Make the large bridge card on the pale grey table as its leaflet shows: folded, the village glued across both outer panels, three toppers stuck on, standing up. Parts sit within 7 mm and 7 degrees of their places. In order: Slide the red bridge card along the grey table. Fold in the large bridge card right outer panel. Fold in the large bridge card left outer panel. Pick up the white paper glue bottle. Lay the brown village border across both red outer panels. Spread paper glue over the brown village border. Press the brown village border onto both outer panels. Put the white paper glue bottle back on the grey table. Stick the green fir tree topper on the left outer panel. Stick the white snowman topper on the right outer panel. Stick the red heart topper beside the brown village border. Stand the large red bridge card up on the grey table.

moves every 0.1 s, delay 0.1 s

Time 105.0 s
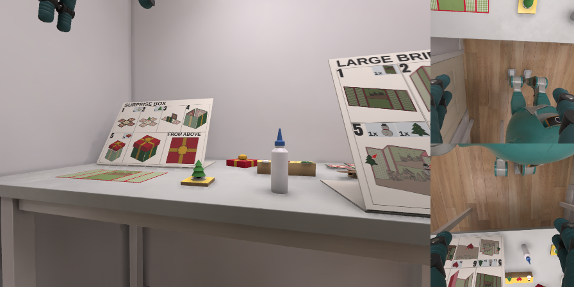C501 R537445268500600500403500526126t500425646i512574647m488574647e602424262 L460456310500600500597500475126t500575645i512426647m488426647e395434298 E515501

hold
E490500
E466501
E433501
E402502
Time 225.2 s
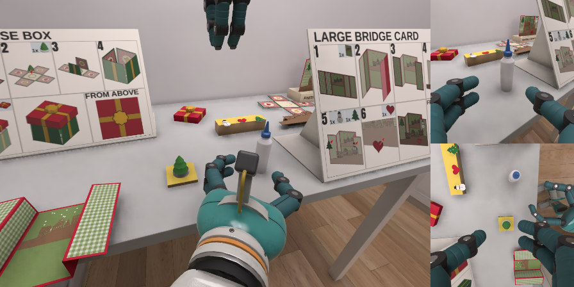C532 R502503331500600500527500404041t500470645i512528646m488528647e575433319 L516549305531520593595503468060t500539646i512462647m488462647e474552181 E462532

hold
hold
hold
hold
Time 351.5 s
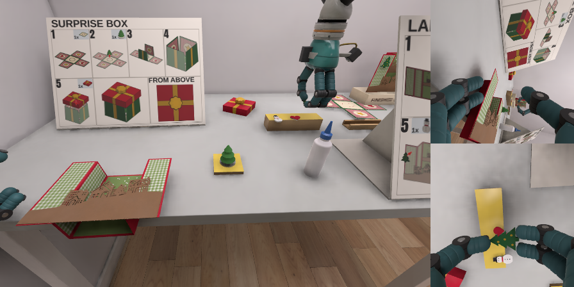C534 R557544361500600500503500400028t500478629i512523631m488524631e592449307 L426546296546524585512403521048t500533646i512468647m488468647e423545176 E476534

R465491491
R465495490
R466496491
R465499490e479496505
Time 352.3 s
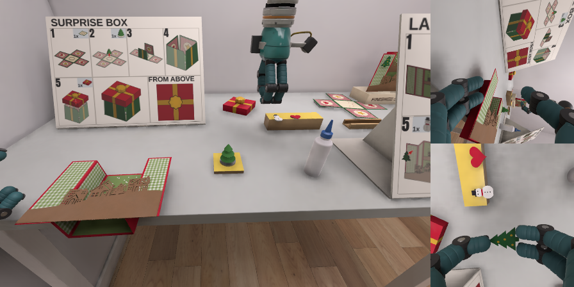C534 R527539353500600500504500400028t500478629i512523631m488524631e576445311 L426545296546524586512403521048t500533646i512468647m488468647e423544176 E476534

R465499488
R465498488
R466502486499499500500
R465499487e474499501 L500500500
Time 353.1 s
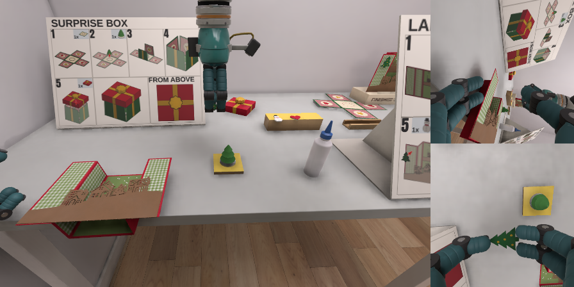C534 R497539342500600499505499400028t500478629i512523631m488524631e554446311 L426546295546524586512403521048t500533646i512468647m488468647e423544176 E476534

R466500485
R467499485
R468502485
R468500485500499500500e472503494
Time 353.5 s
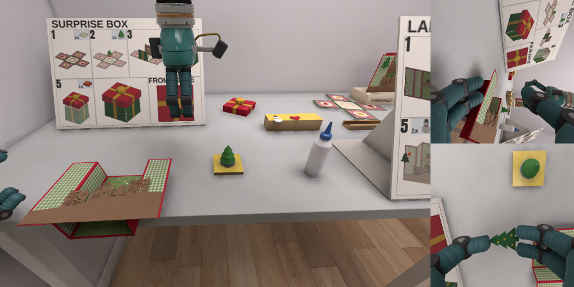C534 R482540335500600500506500400028t500478629i512523631m488523631e542447309 L426546295546524585512403521048t500533646i512468647m488468647e423545176 E476534

R468500483
R468501482
R467502481
R466504478e470507488
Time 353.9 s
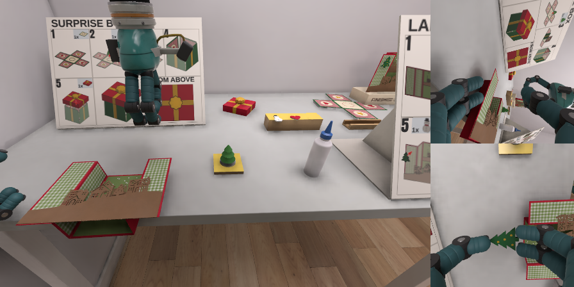C534 R468539328500600500506500400028t500478629i512523631m488523631e530449306 L426546295546524586512403521048t500533646i512468647m488468647e423544176 E476534

R466506477
R467507477
R469510478
R472511480e474512484
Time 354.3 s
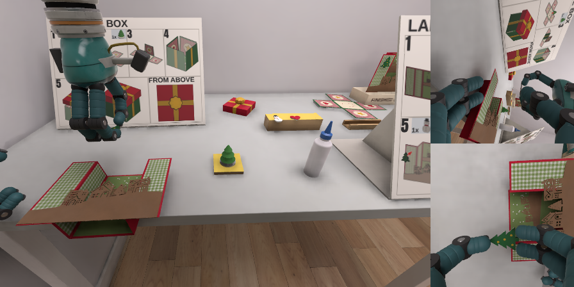C534 R453542318500600500506500400028t500478629i512523631m488523631e518455300 L426546295546524586512403521048t500533646i512468647m488468647e423545176 E476534

R475511482
R479512486
R485514491
R490514495
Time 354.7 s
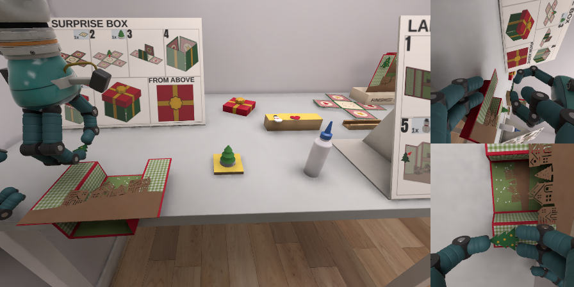C534 R443548311500600500506500400028t500478629i512523631m488523631e509461294 L426546295546524586512403521048t500533646i512468647m488468647e423545176 E476534

R494512497
R497507498
hold
hold
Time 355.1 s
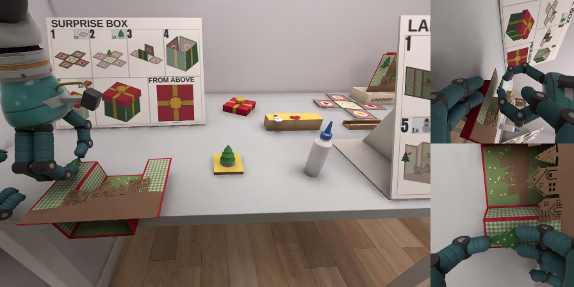C534 R441552310500600500506500400028t500478629i512523631m488523631e507464292 L426546295546524585512403521048t500533646i512468647m488468647e423545176 E476534

hold
R500501501
hold
R500502500
R500502501
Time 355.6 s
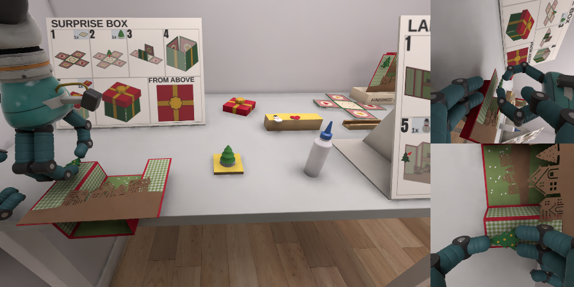C534 R441552310500600500506500400028t500478629i512523631m488523631e507464292 L426546295546524585512403521048t500533646i512468647m488468647e423545176 E476534

R500503501
R500503501
R500504500
R500504500
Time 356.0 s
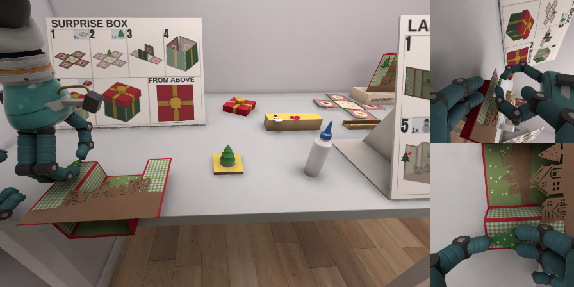C534 R441553311499600500506500400028t500478629i512523631m488523631e507466292 L426546295546524585512403521048t500533646i512468647m488468647e423545176 E476534

R500503499
R500502500
R500502500
hold
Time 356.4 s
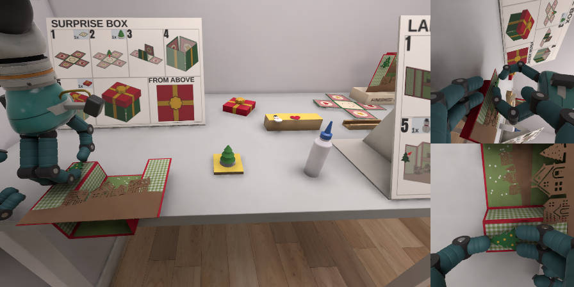C534 R441554310500600500506500400028t500478629i512523631m488523631e507467292 L426546295546524586512403521048t500533646i512468647m488468647e423545176 E476534

R500501500
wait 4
R500501499
hold
hold
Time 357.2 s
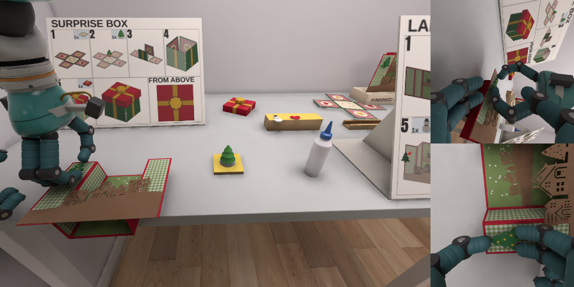C534 R441555310500600500506500400028t500478629i512523631m488523631e507467292 L426546295546524586512403521048t500533646i512468647m488468647e423545176 E476534

hold
Rt500501499i500499499m500499500
Rt500501500i500499500m500499500
Rt500498500i500502500m500502500
Rt500497500i500503500m500503500
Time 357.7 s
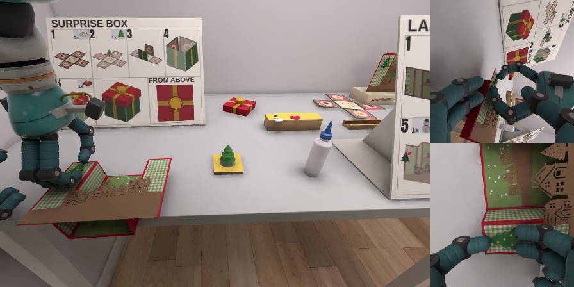C534 R441555310500600500506500400029t500478629i512523631m488523631e507467292 L426546295546524586512403521048t500533646i512468647m488468647e423545176 E476534

Rt500495500i500505500m500505500
Rt500494500i500505500
Rt500495500m500503500
hold
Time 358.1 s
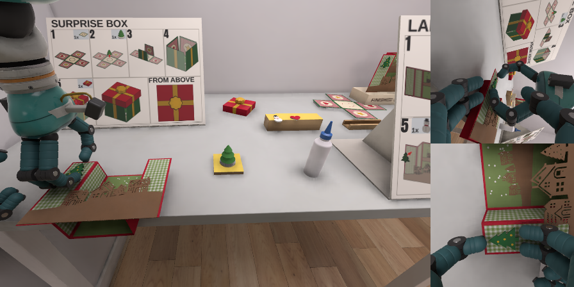C534 R441555310500600500506500400039t500472629i512528631m488528631e507467292 L426546295546524585512403521048t500533646i512468647m488468647e423545176 E476534

hold
Rt500499500
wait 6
R500499500
hold
R500497500
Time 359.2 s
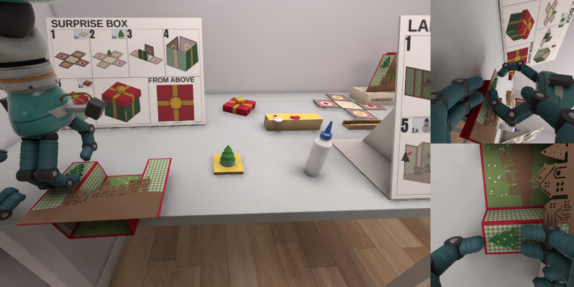C534 R441555310499600500506500400042t500470629i512529631m488529631e507467292 L426546295546524586512403521048t500533646i512468647m488468647e423545176 E476534

R500495500
R500492500
R500490500
R500488500e500489500
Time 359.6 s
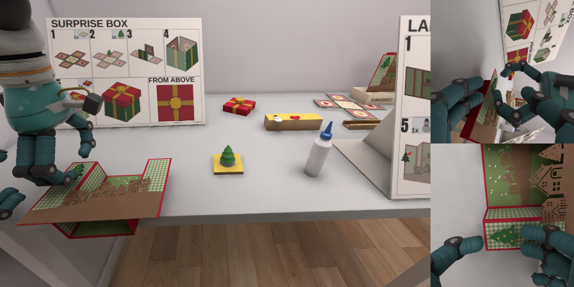C534 R441553310499600500507500400042t500470629i512529631m488529631e508465292 L426546295546524586512403521048t500533646i512468647m488468647e423545176 E476534

R500488500
R500491500
hold
hold
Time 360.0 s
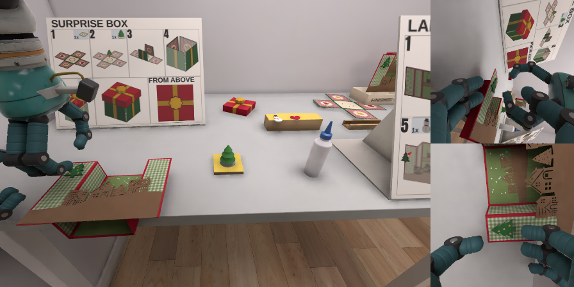C534 R441548310499600500506500400042t500470629i512529631m488529631e508461293 L426546295546524586512403521048t500533646i512468647m488468647e423545176 E476534

hold
R505497503t500499500i500501500m500501500 Lt500491500i500509500m500509500
R510494507 Lt500488500i500513500m500513500
R517489511 Lt500488500i500513500m500513500
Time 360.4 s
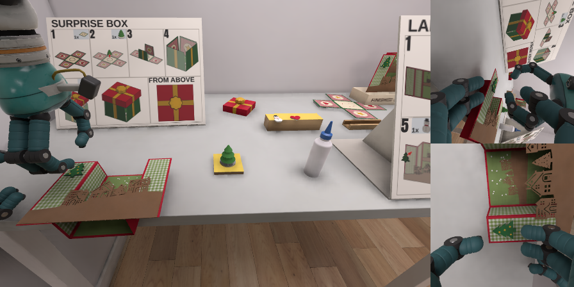C534 R443547312499600500506500400043t500469629i512529631m488529631e510459294 L426546295546524586512403521036t500527646i512474647m488474647e423545176 E476534

R523487513 Lt500496499i500503499m500503499
R528485517e524479515 Lt500493498i500505498m500505498
R530486518 Lt500498499i500502499m500502499
R532489518 Lt500495499i500505499m500505499
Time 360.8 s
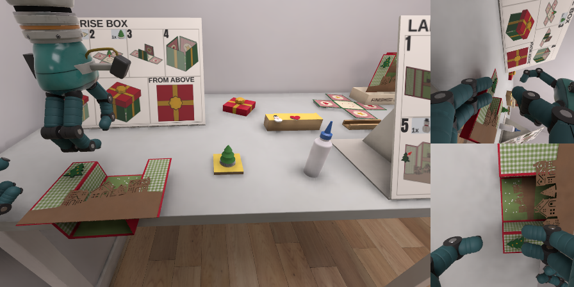C534 R454541318499600500507500400044t500469629i512530631m488530631e520451301 L426546295546524586512403521021t500519644i512481646m488481646e423545176 E476534

R533494519 Lt500496499i500504499m500504499
R533498519e526491512
R534500519499501499500 Lt500503501i500498501m500498501
R534500518 L500501501500501500500t500503502i500498502
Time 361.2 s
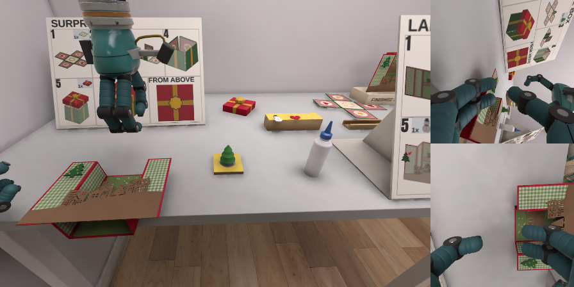C534 R468539326500600500506500400044t500469629i512530631m488530631e533447306 L426546295546524585512403521014t500516644i512484645m488484645e423545176 E476534

R535499519500501500500e528494508 L501501501
R535500519 L502503502499502500500m500499501
R536500519 L502504502499503500500
R536503518e527498506 L502506502500503500500
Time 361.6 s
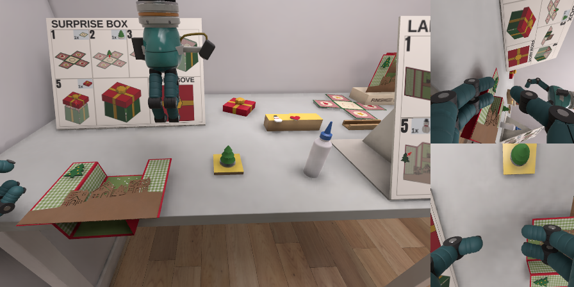C534 R484539334499600500505500400044t500469629i512530631m488530631e546446310 L426547296548525584513403522020t500519646i512482647m488482647e422544177 E476534

R536502518500501499500 L503507503500503500500
R536500518 L503507503500504500500
R536501519500501500500 L503506503499504500500
R536501519e526499502 L503506504499503500500
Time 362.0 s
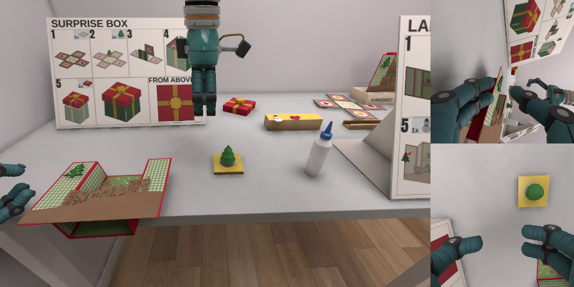C534 R500540342500600500504500400044t500469629i512530631m488530631e558445311 L428550297553525581514403521020t500519646i512482647m488482647e422544180 E476534

R536502518 L503506504500503501500
R536501517 L502506503500503501500
R536502517500501500500 L502504503500503500500
R537502518e521501498 L502504502
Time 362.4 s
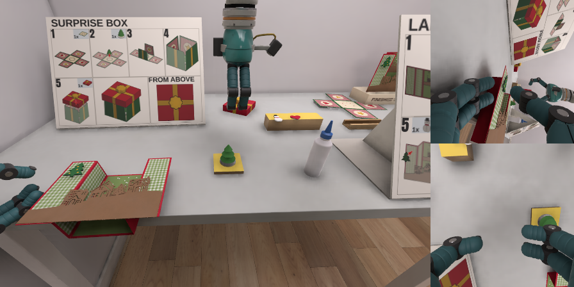C534 R515540350499600499503500400044t500469629i512530631m488530631e569446312 L429552299556526579515403521020t500519646i512482647m488482647e421544183 E476534

R539503519 L501503501499501500500
R540504520
R541507520 L500502500
R539508519e517507499
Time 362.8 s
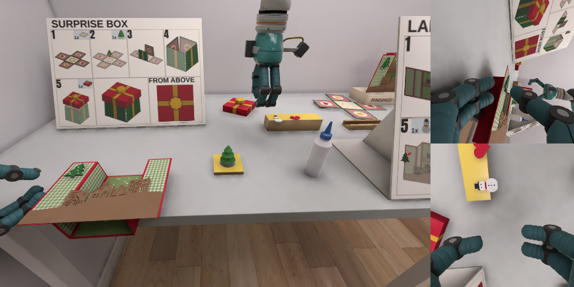C534 R533542358499600499503499400044t500469629i512530631m488530631e579449311 L429553299557526578516404521020t500519646i512482647m488482647e421544183 E476534

R533510515
R521514509
R511516504
R504517501
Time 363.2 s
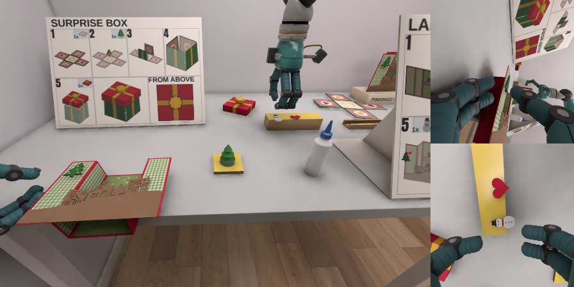C534 R543548363499600499503499400044t500469629i512530631m488530631e582452311 L429553299557526578516404521020t500519646i512482647m488482647e421543183 E476534

R501516500 L500500500
R500510500
hold
hold
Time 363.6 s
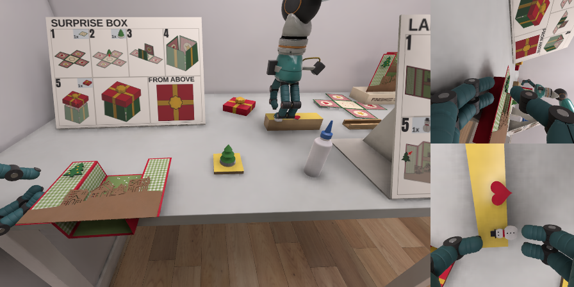C534 R543552363500600499503499400044t500469629i512530631m488530631e582455311 L429553299557526578516404521020t500519646i512482647m488482647e421544183 E476534

hold
L501500501500501500500
R500501500 L503500502500502500500
R500502500 L504500503500503500500
R500503500 L505501504500504500500
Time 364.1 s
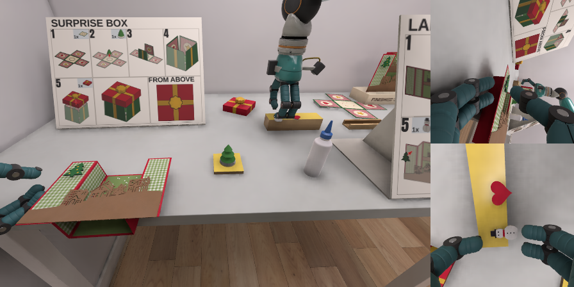C534 R543552363500600499503499400044t500469629i512530631m488530631e582455311 L430553300558526577516404521020t500519646i512482647m488482647e420543185 E476534

R500503500 L506500505500504500500
R500503500 L507500505500504500500
R500504500 L508500506500505500500
R500504500 L508500506500505500500
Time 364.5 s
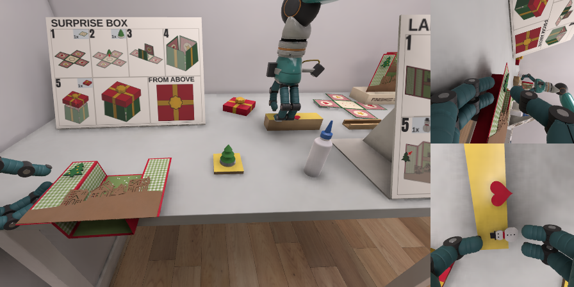C534 R543554363499600499503499400044t500469629i512530631m488530631e581456312 L433553302563526573517404520020t500519646i512482647m488482647e419543189 E476534

R500503500 L507500506500505500500
R500503500 L507500506500505500500
L507500506500504500500
L507500506500503500500
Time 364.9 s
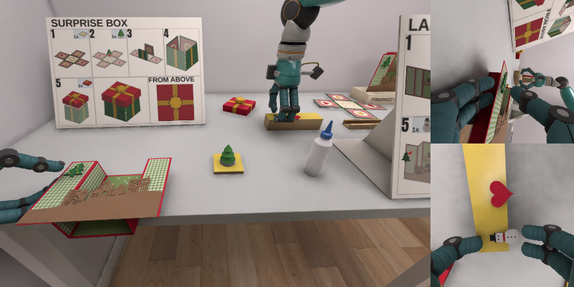C534 R543555363500600499503499400044t500469629i512530631m488530631e581457312 L436553304568526568519403518020t500519646i512482647m488482647e419542194 E476534

R500500500 L506500506
L505500505
L504501504
L503501503
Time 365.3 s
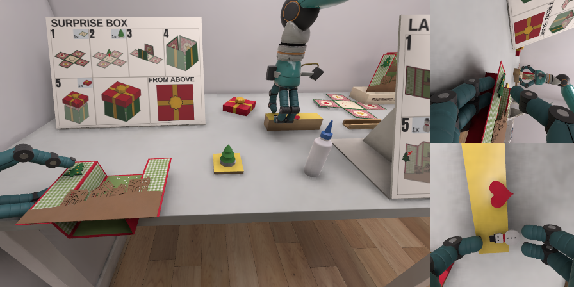C534 R543555363499600499503500400044t500469629i512530631m488530631e581457312 L439553306570526567519403518020t500519646i512482647m488482647e419541196 E476534

hold
hold
hold
R500501500 L500501500t500494500i500506500m500506500
R501502499
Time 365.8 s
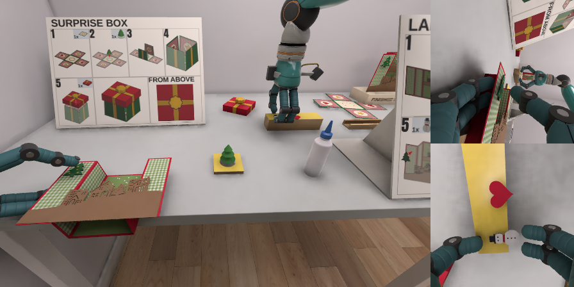C534 R543555363499600499503499400044t500469629i512530631m488530631e581457312 L439553307570526567519403518020t500519646i512482647m488482647e419541196 E476534

L500501500t500494500i500506500m500506500
Lt500494500i500507500m500506500
Lt500494500i500506500m500506500
Lt500494500i500507500m500506500
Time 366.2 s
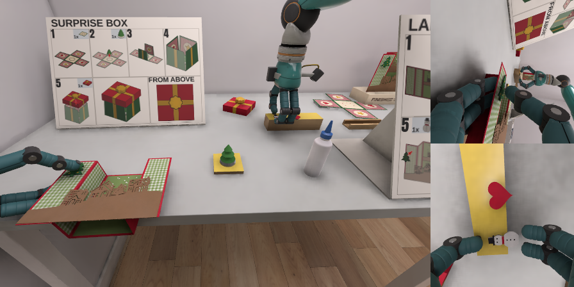C534 R544556362499600499503499400044t500469629i512530631m488530631e581457312 L439554307570526567519403518003t500510646i512490647m488490647e420542196 E476534

Lt500497499i500506499m500506499
Lt500496498i500504498m500503498
Lt500494497i500505497m500504498
Lt500493497m500503498
Lt500494497
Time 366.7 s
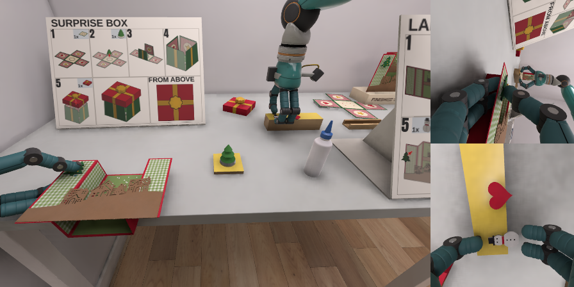C534 R544556362499600499503499400044t500469629i512530631m488530631e581457312 L439554307570526567519403518000t500509646i512492647m488492647e420542196 E476534

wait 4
Rt500506500i500495500m500495500
hold
Ri500495500m500495500
Rt500503500i500495500m500495500
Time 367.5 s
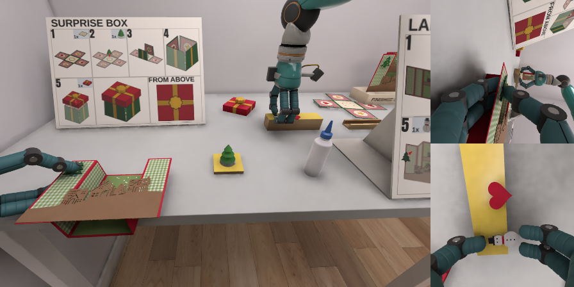C534 R544556362499600499503499400034t500474629i512525631m488525631e581457312 L439554307570526567519403518000t500509645i512492647m488492647e420542196 E476534

Rt500502500i500495500m500495500
Rt500502500i500495500m500495500
Rt500502500i500495500m500500499
R500500501t500503500i500495500m500500499
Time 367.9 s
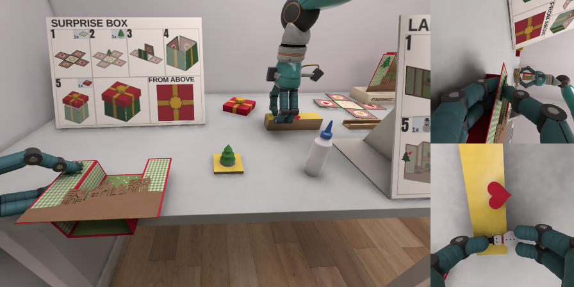C534 R544556362499600499503499400028t500476630i512521631m488522631e581457312 L439554307570526567519403518000t500509645i512492647m488492647e420542196 E476534

Rt500501500i500500499
Rt500500499i500498498m500496499
Rt500501499i500497498m500495499
hold
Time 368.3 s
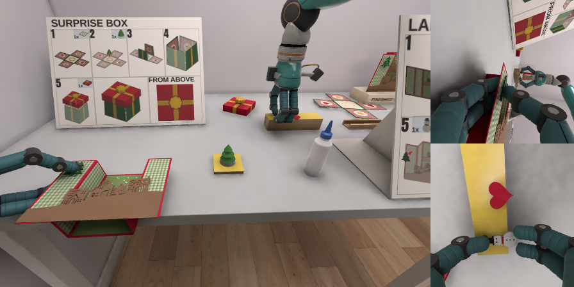C534 R544556363499600500503500400028t500476630i512520630m488522631e581457312 L439554307570526567519403518000t500509645i512492647m488492647e420542196 E476534

Ri500498500m500497500
hold
hold
hold
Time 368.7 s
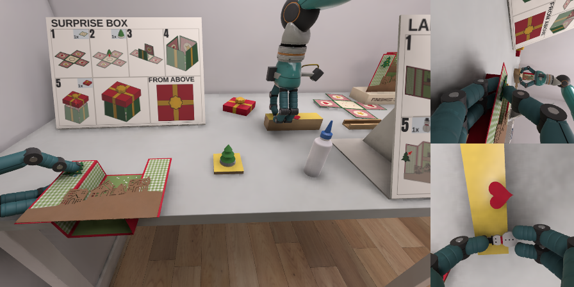C534 R544556362499600499503500400028t500476630i512519631m488522631e581457312 L439554307570526567519403518000t500509645i512492647m488492647e420542196 E476534

hold
L501500500
hold
L502500500
L502500500
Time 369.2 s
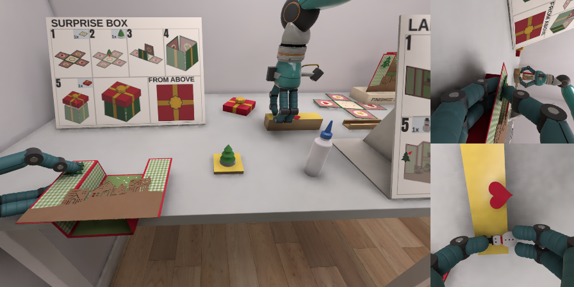C534 R544556362499600499503499400028t500476630i512519631m488522631e581457312 L440554307570526567519403518000t500509645i512492647m488492647e420542196 E476534

L502500500
hold
L501500500
L501500500
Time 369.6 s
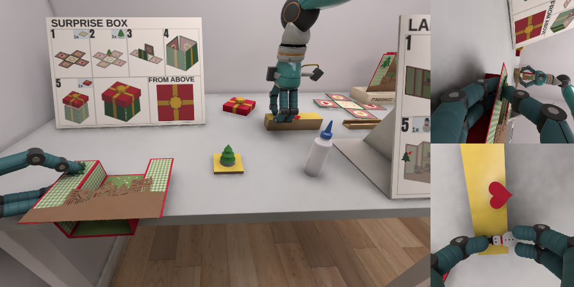C534 R544556362499600499503499400028t500476630i512519631m488522631e581457312 L440554307570526567519403518000t500509645i512492647m488492647e420542196 E476534

L501500500
L501500500
hold
hold
hold
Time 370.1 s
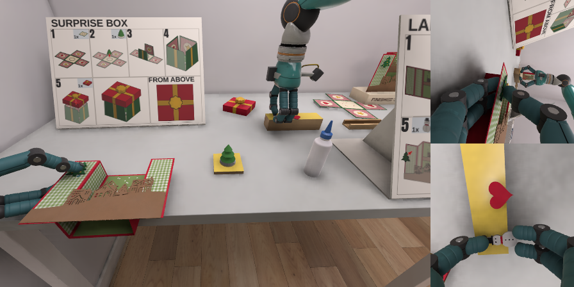C534 R544556362499600499503499400028t500476630i512519631m488522631e581457312 L441554307570526567519403518000t500509645i512492647m488492647e420542196 E476534

R500499500 L500500500500501500500
R500498500 L500500501
R500495500 L499500501500502500500
R500493500e499493499 L499500501500503500500
R500492500 L499499502500503500500
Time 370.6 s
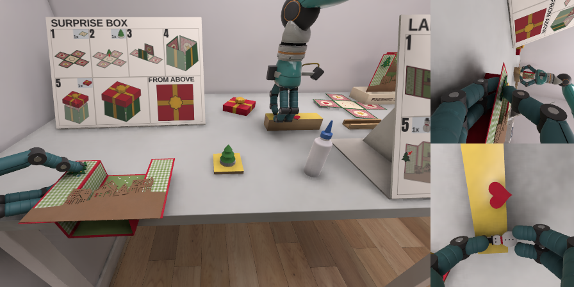C534 R544554362499600499503499400028t500476630i512519631m488522631e582456311 L440554307571526565519403518000t500509645i512492647m488492647e419541198 E476534

R499491500 L500499503500504500500
R500491500 L500501503500504500500
R500491500 L500500503500504500500
R500492500 L500500502500504500500
